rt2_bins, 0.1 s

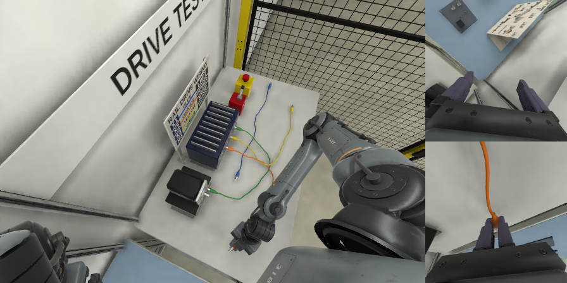R 109 -77 55, 3 42 -91, -100 7 0, 14. L 309 216 476, -10 45 -89, 53 78 34, 94. Base. Head -46 63. Camera 204 -45 877, 32 -33 -89, -72 -70 0

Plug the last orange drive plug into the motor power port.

0 141 124 135 128 128 103 255 128 128 128 128 128 128 0 128 128 128 128 128
